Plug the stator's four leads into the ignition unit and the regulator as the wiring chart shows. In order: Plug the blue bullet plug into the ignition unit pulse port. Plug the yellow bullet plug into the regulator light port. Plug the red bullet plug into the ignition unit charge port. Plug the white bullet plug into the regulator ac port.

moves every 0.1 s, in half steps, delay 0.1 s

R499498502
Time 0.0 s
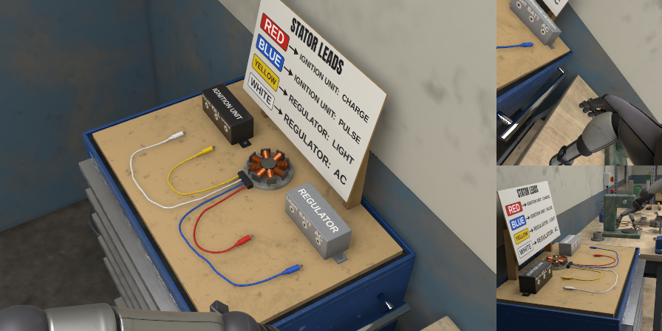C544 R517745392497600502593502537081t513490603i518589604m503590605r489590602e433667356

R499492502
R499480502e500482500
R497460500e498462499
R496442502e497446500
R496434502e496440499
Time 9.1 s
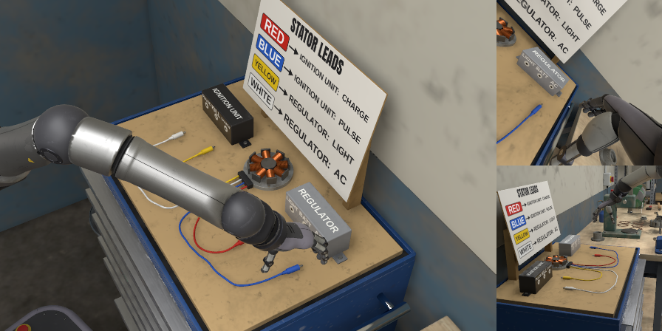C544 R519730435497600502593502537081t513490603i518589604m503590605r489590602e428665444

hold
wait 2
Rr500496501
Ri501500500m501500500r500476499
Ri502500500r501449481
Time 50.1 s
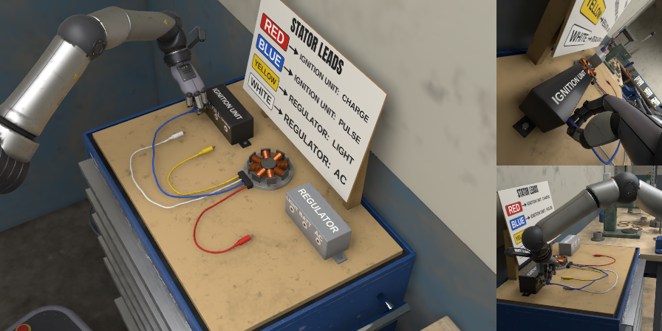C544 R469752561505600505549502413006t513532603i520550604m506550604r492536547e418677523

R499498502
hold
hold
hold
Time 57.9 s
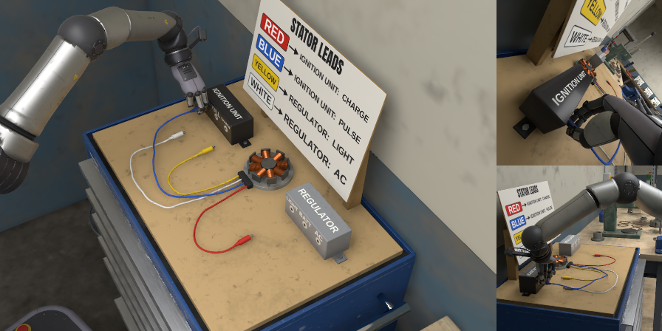C544 R470752561505600505549502413005t514531604i520549604m506549604r492536547e419677523

hold
R502500501
hold
hold
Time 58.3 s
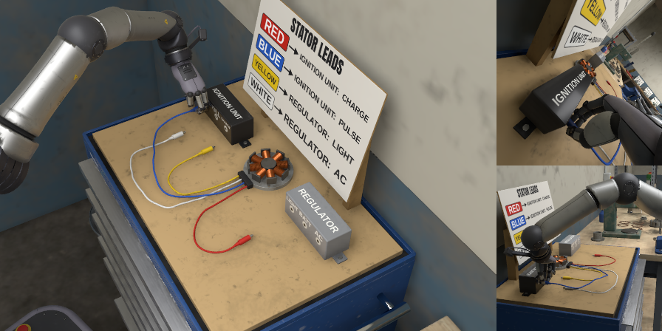C544 R470752561505600505549502413005t514531604i520549604m506549604r492536547e419677523

hold
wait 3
R503498502t503521490m498489495
hold
hold
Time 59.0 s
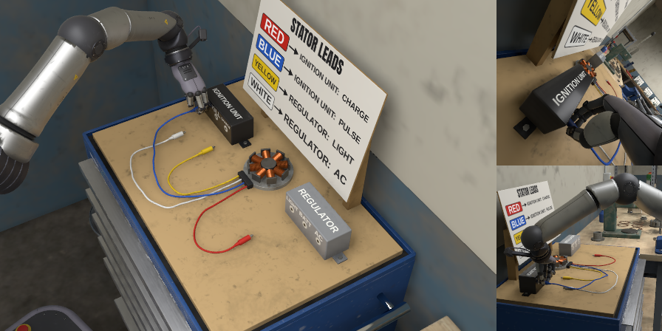C544 R470752561505600505549502413005t514531604i520549604m506549604r492536547e419677523

hold
Rm500490496
hold
hold
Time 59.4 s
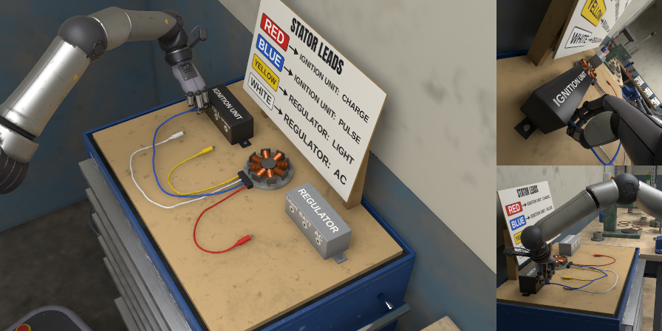C544 R470752561505600505549502413005t513531603i520550604m504549604r492536547e419677523

hold
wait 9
R504500501t502520491m500489494
hold
hold
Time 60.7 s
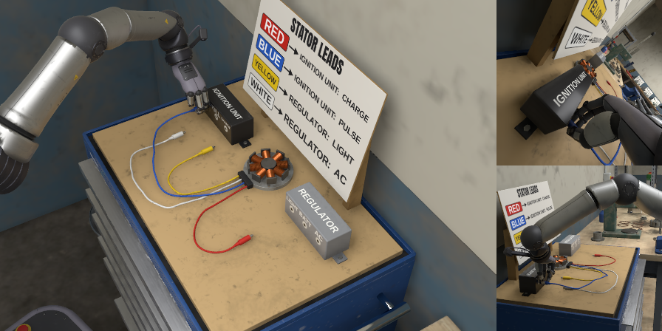C544 R470752561505600505549502413005t513531603i520550604m504549605r492536547e419677523

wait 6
R503500502
R505500504
hold
hold
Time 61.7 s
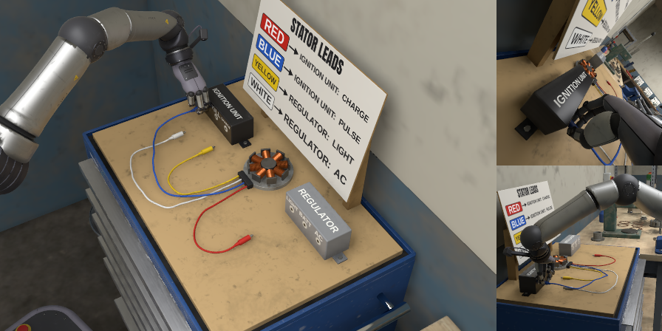C544 R471752561505600505549502413005t512531603i520550604m504549604r492536547e419678523

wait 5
R506500502
hold
hold
hold
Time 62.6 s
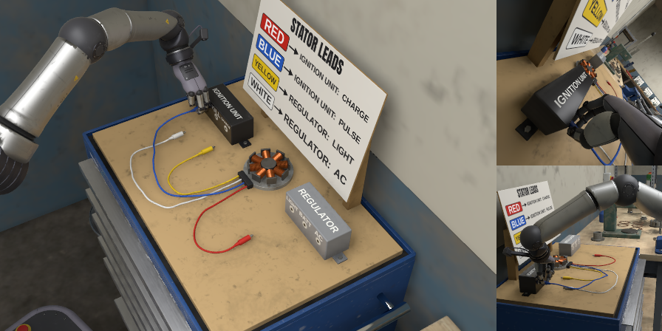C544 R471752561504600505549502413005t512532603i520550604m504549605r492536547e419678523

hold
R505500504
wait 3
R506500502
R508500503t505520491i498490496
hold
hold
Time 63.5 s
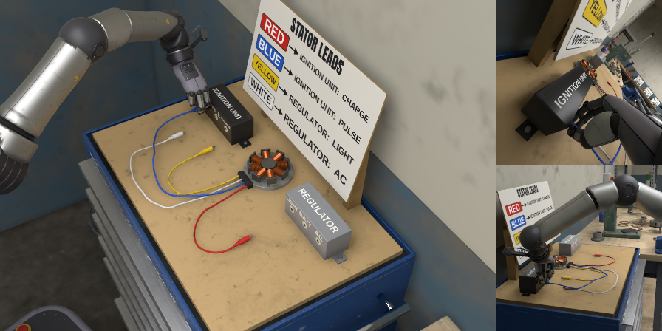C544 R471752562504600505549502413005t512532603i519550604m504549605r492536547e419679524

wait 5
R506500505
R508500506
hold
hold
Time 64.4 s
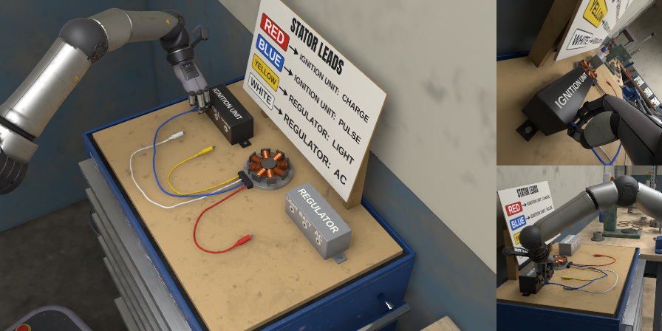C544 R471752562504600505549502413005t512532603i519550604m504549604r492536547e419679524

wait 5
R509500505
R511500506
hold
hold
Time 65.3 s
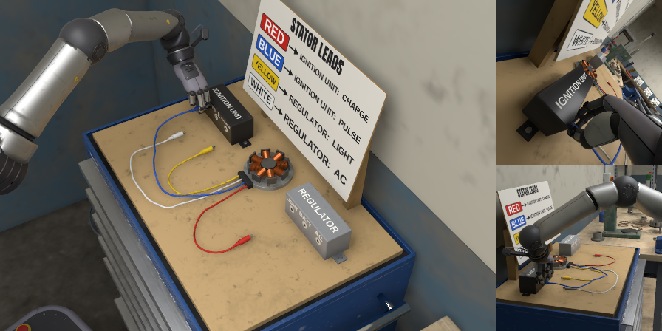C544 R471752562504600505549502413005t512532603i519550604m504549604r492536547e419679524

hold
hold
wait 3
R504500501
R503500500
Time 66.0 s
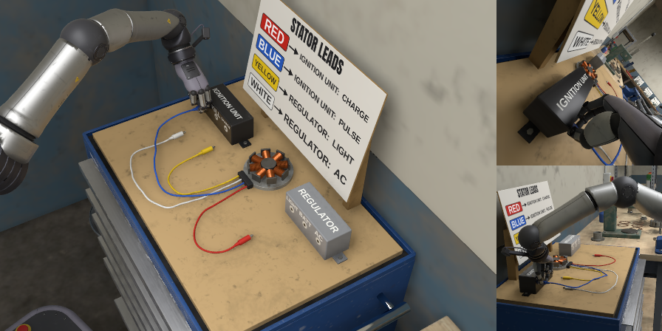C544 R472752562505600505549502413005t512532603i519550604m504549604r492536547e420680524

R500500500
R498500499
hold
R497500498
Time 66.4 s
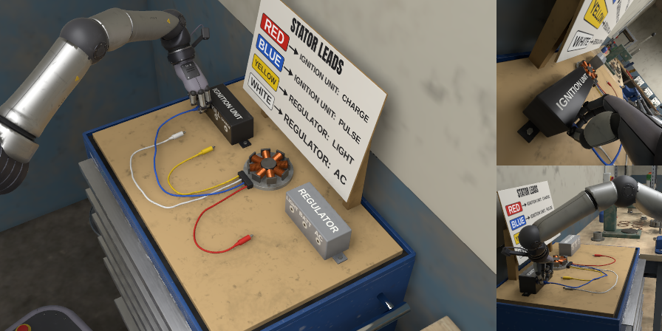C544 R472752562505600505549502413005t513531603i519550604m504549604r492536547e419679524

hold
hold
hold
hold
hold
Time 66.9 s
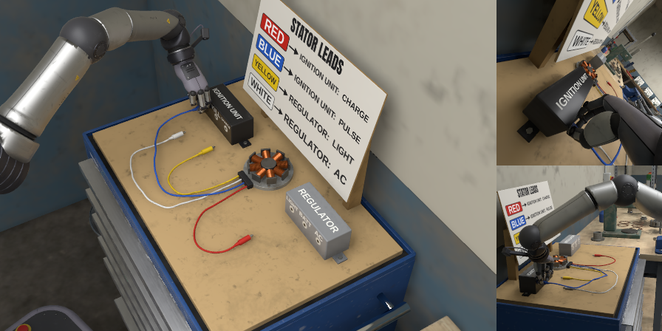C544 R471752562505600505549502413005t513531603i519550604m504549604r492536547e419678523

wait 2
R497498498
hold
Rt502520491m501489494
hold
R496498499
hold
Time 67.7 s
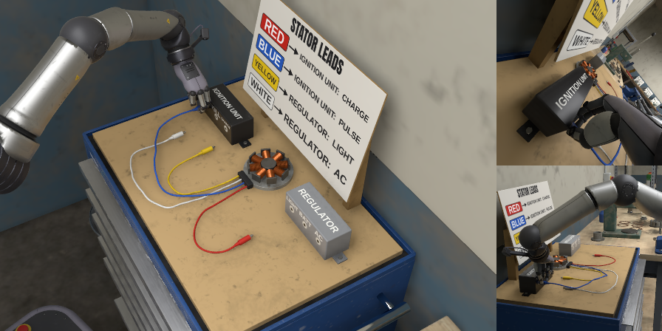C544 R471752562505600505549502413005t513531603i519549604m506549604r492536547e419678523

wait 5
R496498499
R494498498
hold
hold
hold
hold
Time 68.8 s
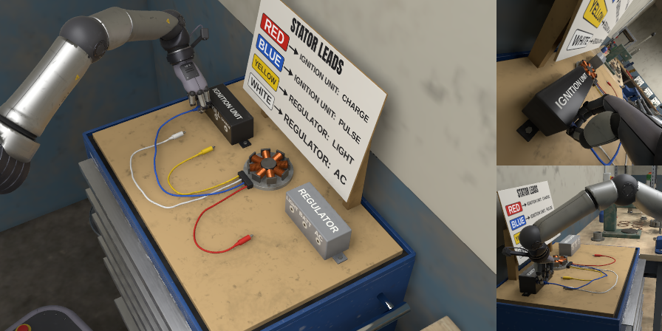C544 R471752562505600505549502413005t514531603i519550604m506549604r492536547e419678523

R494498498
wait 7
R496498499
hold
hold
hold
Rt500512495i499494498m499493497
Rt500502500i500499500m500499500
Rt500499500i500501500m500501500
Rt500498500i500503500m500503500
Rt500497500i500504500m500504500
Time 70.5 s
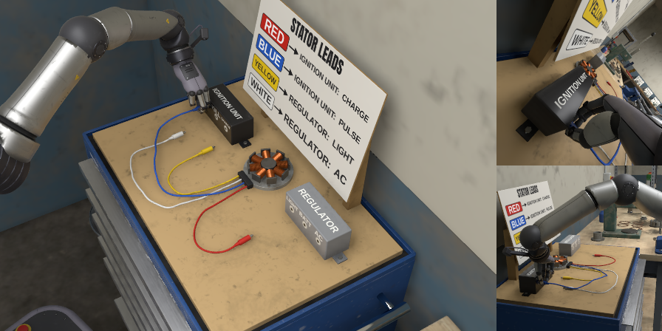C544 R471752562505600505549502413009t514529604i520551605m506550605r492536547e419678523

Rt499494500i500506500m500505500r500499501
Rt499494500r500499504
Rt499495500i500502500m499503500
Ri500501501r500500505
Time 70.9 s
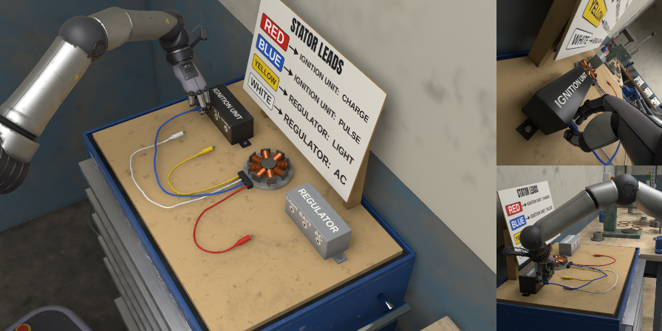C544 R471752562505600505549502413019t514524604i520556605m506555605r492535549e419678523

Rr500499504
Rm500501501r500499504
Rr500499503
Rr500499502
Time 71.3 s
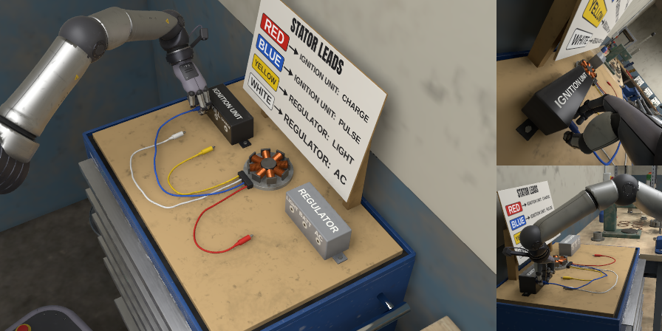C544 R471752562505600505549502413022t513522604i520557606m506557605r492534554e419678523

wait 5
R498496499
R497494498
R492488497
R491482495
R488476496
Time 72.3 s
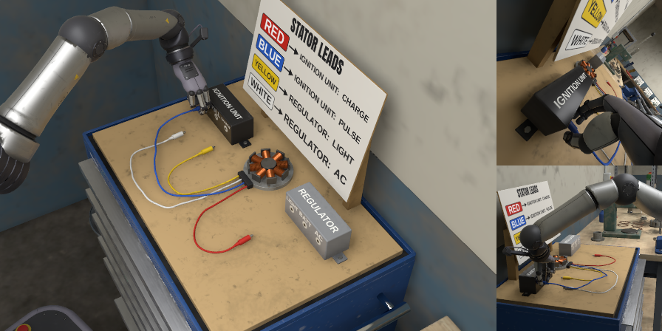C544 R471751561505600505549502413022t513522604i520557606m506557606r492534555e419677523

R489474494
R489474494
R491476495
R492480497
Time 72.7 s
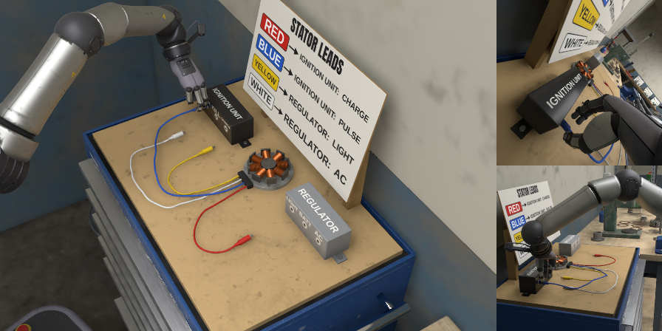C544 R469748561505600505549502413022t513522604i520557606m506557606r492534555e417674522

R494484498
hold
hold
hold
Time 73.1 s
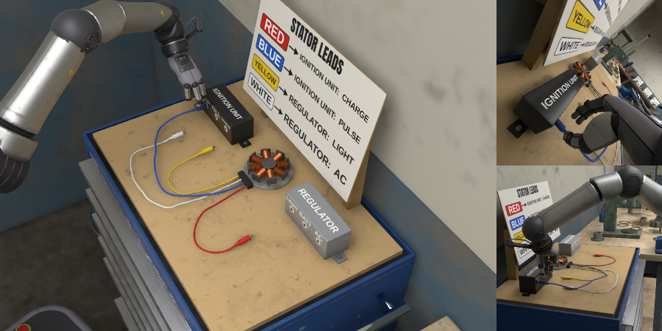C544 R469745560505600505549502413022t513522604i520557606m506557606r492534555e417673521

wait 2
R500498487
R503498474500498500500
R505498455
R506498444499496502500
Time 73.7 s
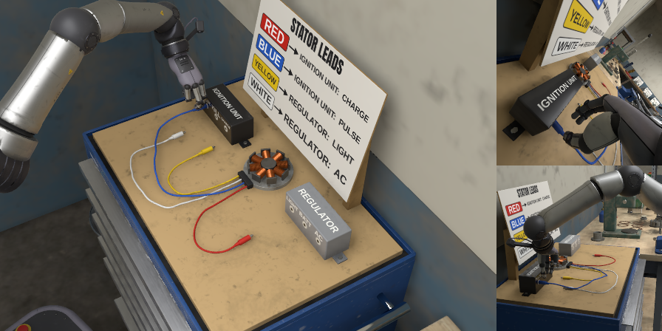C544 R469745558505600505549502413022t513522604i520557606m506557606r492534555e417671521

R507500437499496502500
R510502436499496502500
R510504439499496502500e511474463
R509506443498496503500
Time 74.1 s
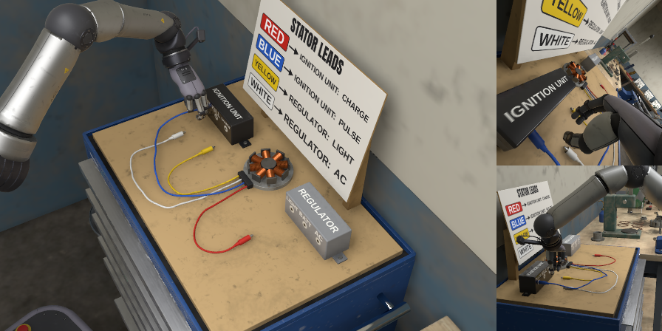C544 R471745549504600505551502414022t513522604i520557606m506557606r492534555e417666515

R510506449498496503500
R510508452499494502500
R509508456
R507510462497496500500
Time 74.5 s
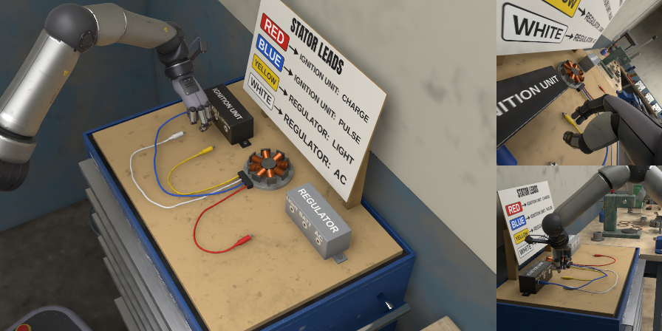C544 R473747540502600504553502415022t513522604i520557606m506557606r492534555e419663510

R508510468497496500500
R508516471
R510524475499498502500
R509534476
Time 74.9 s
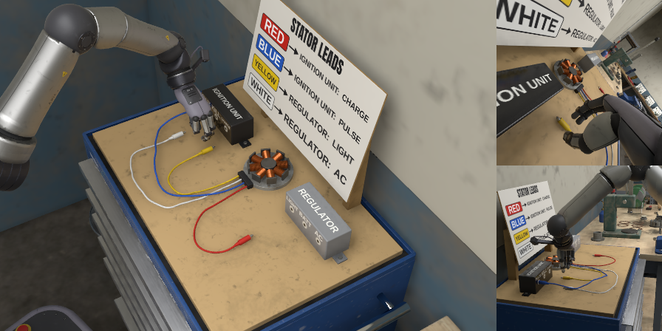C544 R474749535502600503555502417022t513522604i520557606m506557606r492534555e419661508

R508540481
R506540487e518516504
R503532492
R501522496
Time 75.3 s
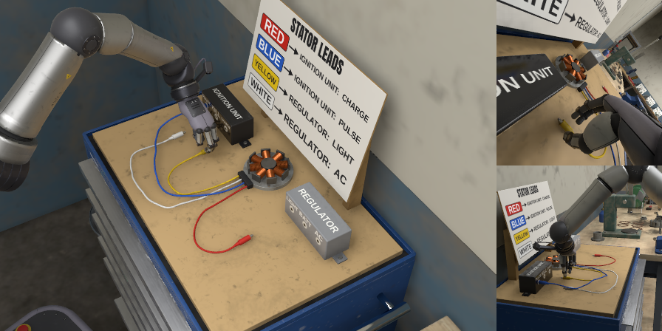C544 R476755532501600503555502417022t513522604i520557606m506557606r492534555e421663508

hold
R498504499
hold
hold
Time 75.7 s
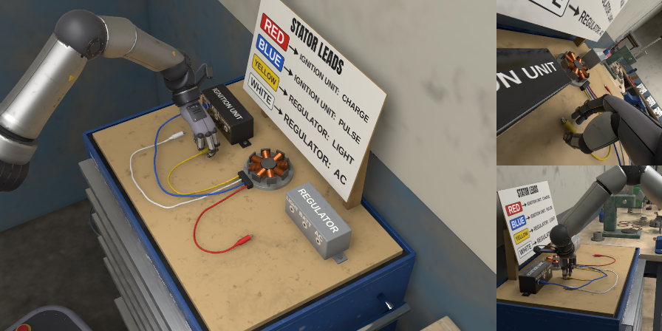C544 R476757532501600503555502417022t513522604i520557606m506557606r492534555e423665508

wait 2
R497500500t499502501i500498500m500498500
R496504502t500504499i500496499m500496499
R496508502t500502501i500498500m500498500
R496510502
R497510500
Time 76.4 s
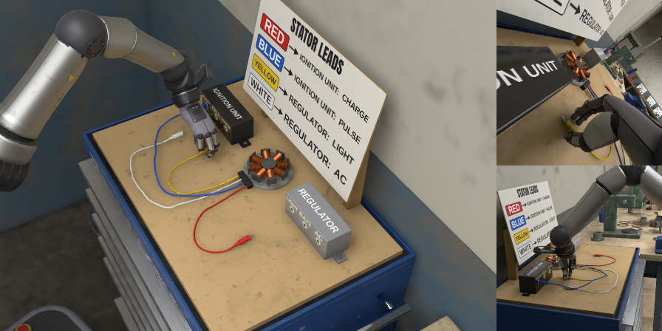C544 R476758532501600503555502417017t513525604i520554605m506554605r492534555e423665509

R497508500
Rt500499500
hold
R500506500
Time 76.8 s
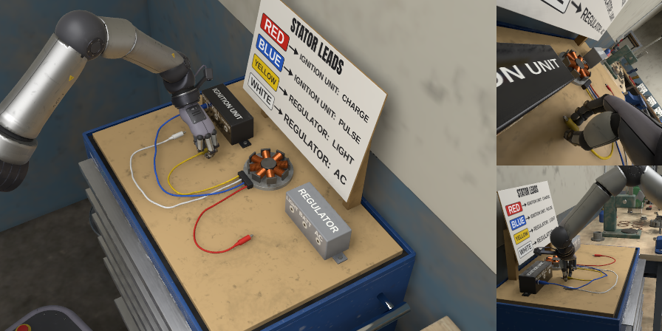C544 R476759532501600503555502417017t513525605i520555606m506555605r492534555e423666509

hold
Rm499500500
R499504502t499498500
Ri501500500
hold
R497504500
hold
Rm501500500
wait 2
Rt500504500i500495500m500495500
hold
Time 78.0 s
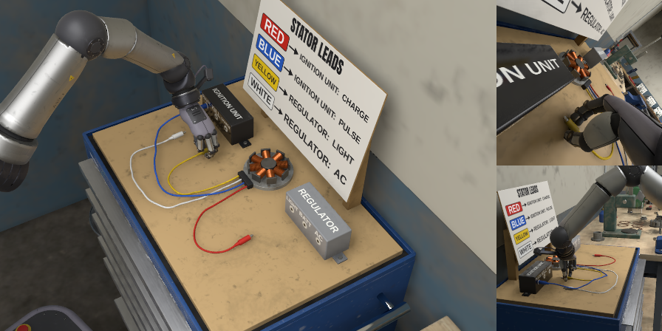C544 R476759532501600503555502417017t513524604i520554605m506554605r492534555e423666509

Ri500494500m500495500
R499506502t500505500i499493499m500495500
Ri499492499m500495500
R498506503t500499500i499492499m500499500
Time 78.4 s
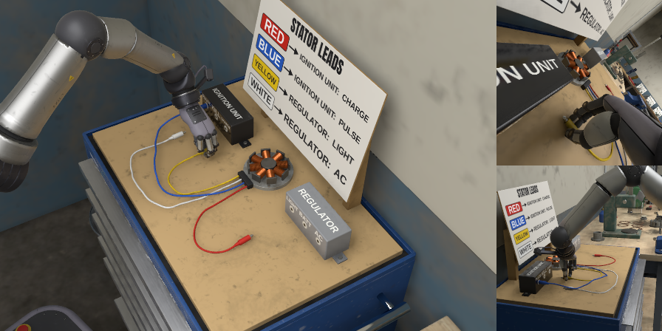C544 R476759532502600503555501417009t513528605i521550606m506549606r492534555e423666509

Rt500505499i499497499m500497499
R498504503t501515494i498494497m499493496r500500498
Rt503525489i497490495m499489494
Rt504526488i498488495m499488494r500500497
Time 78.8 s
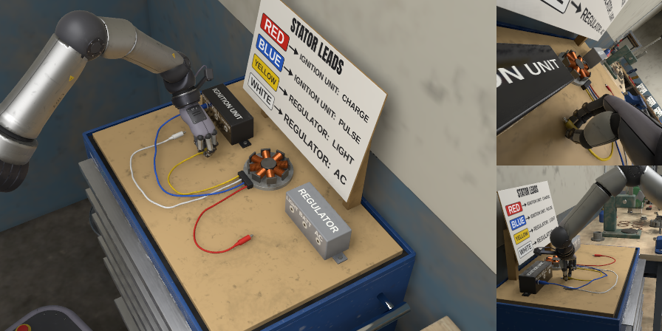C544 R476759532501600503555502417007t512529604i520548606m505548605r492534554e423666509

R497504500m499488494
Rt503524490i498487495r500500498
Ri497488495r500500498
Rr500500498
R499506502
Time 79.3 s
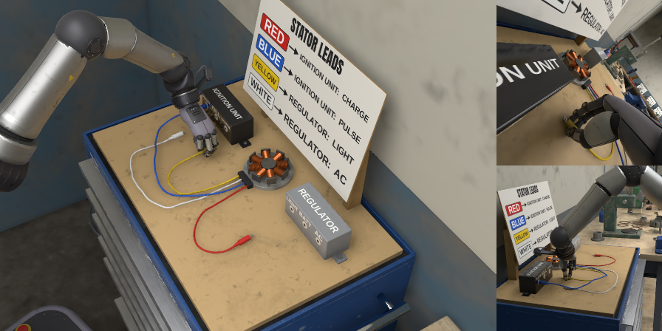C544 R476759532501600503555502417005t512530604i521548605m505548605r492534551e423666509

Rr500500498
hold
R497504500
Rr500501498
hold
R497506500
hold
Rt504524489r500501499
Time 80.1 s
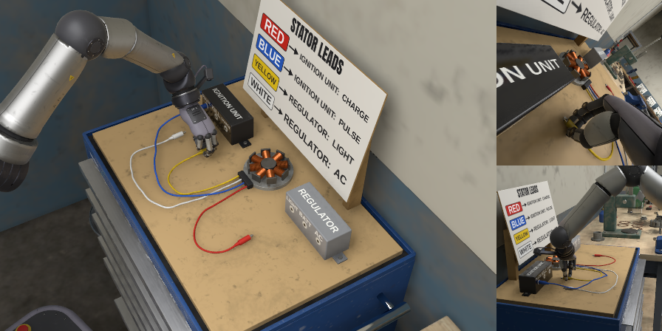C544 R476759532502600503555502417005t512530604i521548605m504548605r492535547e423666509

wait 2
R499498502500500500500
R497496500
R498490499
R498484499
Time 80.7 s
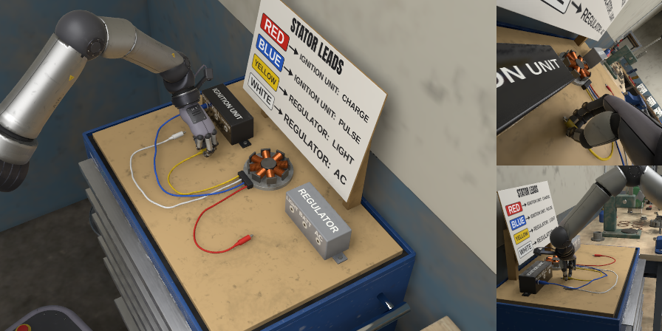C544 R476759532502600503555502417005t512530604i521548605m504548605r492536547e423666509

R498476499
R497476500
R497478500
R497480500
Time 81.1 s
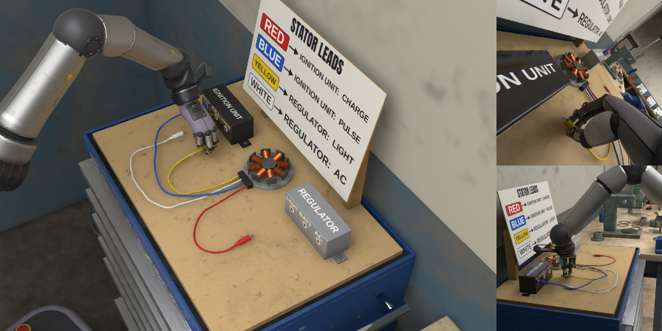C544 R476756532501600503555502417005t512530604i521548605m504548605r492536547e422664508

R497484500
R497488500
hold
hold
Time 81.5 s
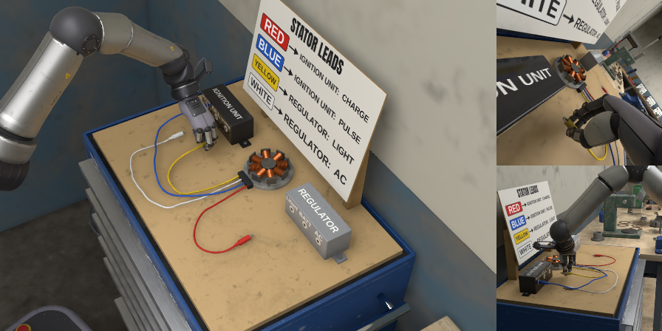C544 R476753532502600503555502417005t512530604i521548605m504548605r492536547e421663508

hold
R500488497
R502476494
R504458485500502500500
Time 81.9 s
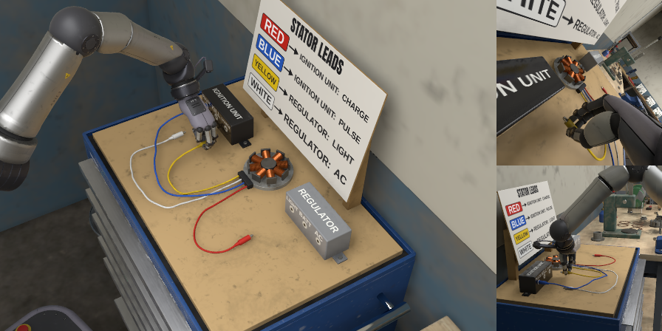C544 R476753532502600503555502417005t512530604i521548605m504548605r492536547e421663508

R506446479
R508440473500504500500e496474463
R511440470
R513446467500504500500
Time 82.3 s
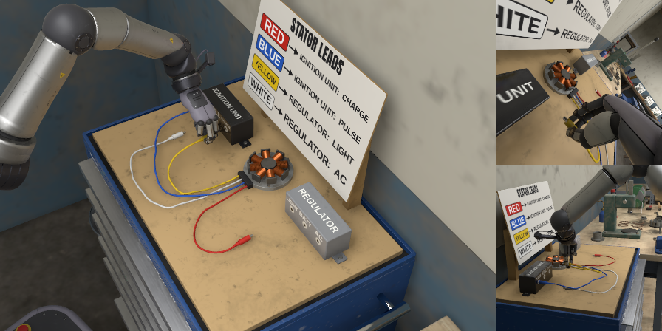C544 R477745529501600503554502416005t512530604i521548605m504548605r492536547e420659504

R515452466
R514458463500504500500
R515462461
R518468455
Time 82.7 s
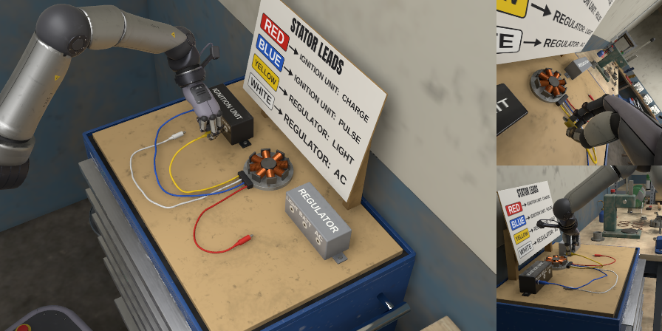C544 R480737523501600503553502415005t512530604i521548605m504548605r492536547e419655498

R520470452499502502500
R524474447e505490461
R525476446500504500500e507490459
R525478443e507492459
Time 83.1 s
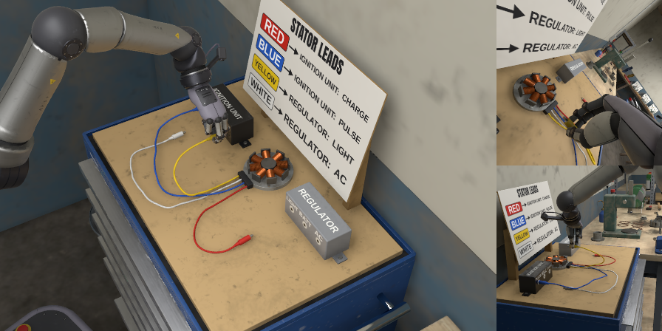C544 R484733515501600503552502414005t512530604i521548605m504548605r492536547e419653492

R526482442e507492462
R526488442498502499500e507496465
R525494443
R525500443
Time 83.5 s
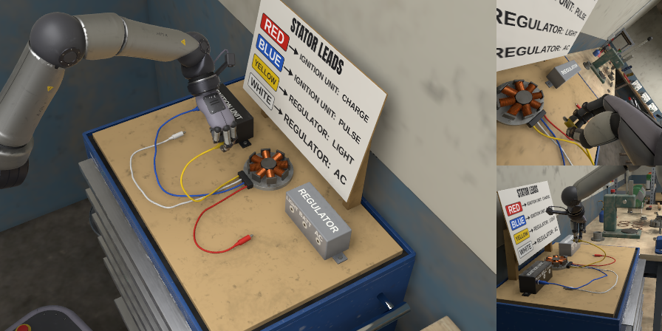C544 R488730506501600503550502414005t512530604i521548605m504548605r492536547e420652486

R526504444
R526508444t503524489i497487494m500487493
R526514444
R526518444
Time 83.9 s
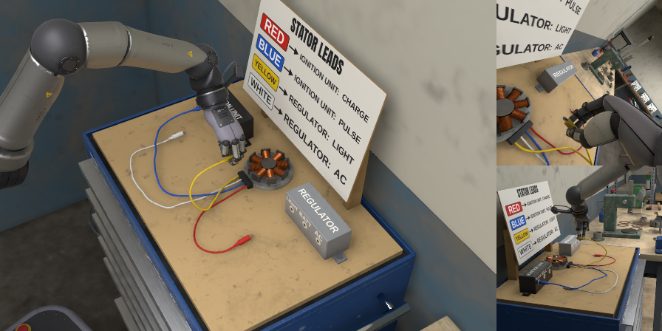C544 R493731497501600503550502413005t512530604i521548605m506548605r492536547e422652482

R528522446e521512471
R528522448
R529524451
R530526452
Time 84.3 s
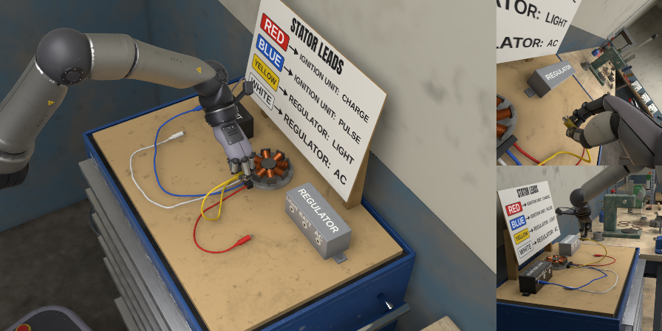C544 R497735488501600503550502414005t512530604i521547605m507548605r492536547e425654477

R529528454
R530532455
R534536458
R535540462
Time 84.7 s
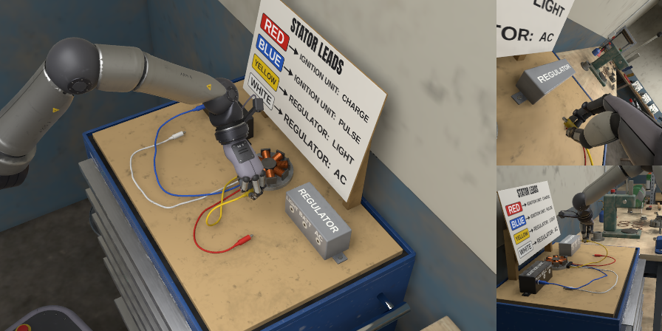C544 R502740481501600503550502413005t512530604i521547605m507548605r492536547e428656475

R538544469
R536544480e537540496
R536542490
R533534501
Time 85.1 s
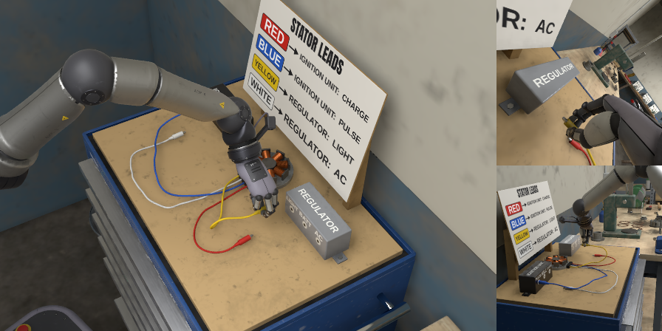C544 R509747476501600503550502413005t512530604i521547605m507548605r492536547e433662474

R531526506
R524518509t504524489i497489495
R517512508
R509506505
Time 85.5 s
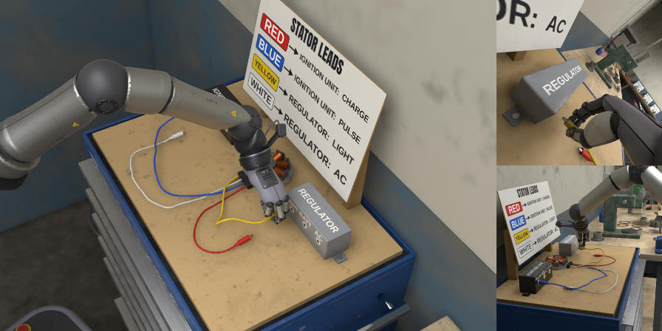C544 R514751476501600503550502413005t513530604i521547605m507548605r492536547e438667475

hold
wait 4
R499498502
R500496503
R503496505
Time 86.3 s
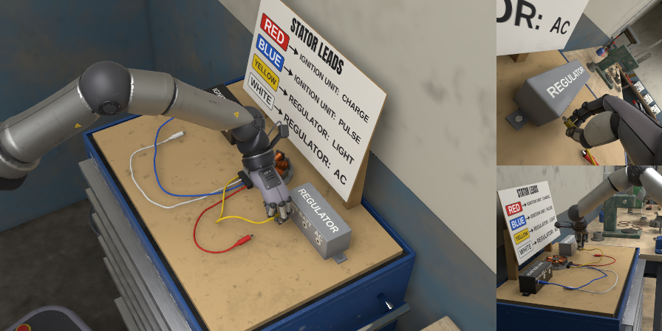C544 R515752477501600503550502413005t513530604i521548605m507548605r492536547e439669476

R506496505500502500500
R506496505t505524489
R506496505
R506496505
